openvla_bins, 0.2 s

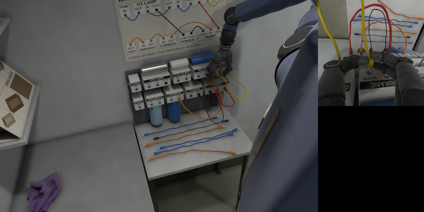R 341 -171 1515, -8 77 63, -96 10 -24, 2, tips 0 -15 157, 15 5 159, -15 15 160. Base. Camera 1883, -9 -79 -61

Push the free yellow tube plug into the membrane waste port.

128 128 128 128 128 128 0 128 128 128 128 128 128 128 128 128 128 128 128
